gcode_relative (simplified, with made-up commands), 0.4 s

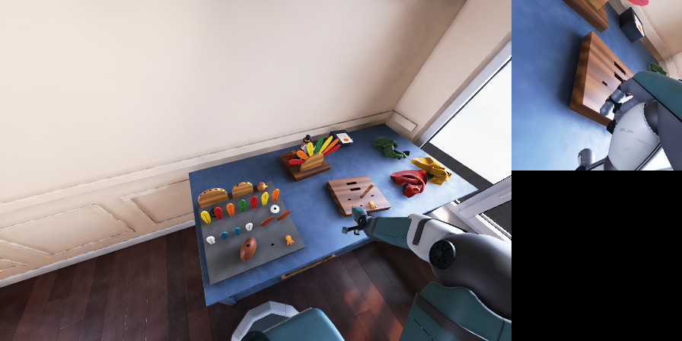R 504 390 90, 17 -11 -98, 56 83 1, 32, tips 16 15 108, 15 80 110, 6 43 74. Base. Head 70 50. Camera -34 245 855, 22 60 -77, 94 -34 0

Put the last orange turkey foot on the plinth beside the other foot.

G91 G1 X-98.7 Y3.8 Z1.8 A-0.6 B-0.9 C9.1 S32.2
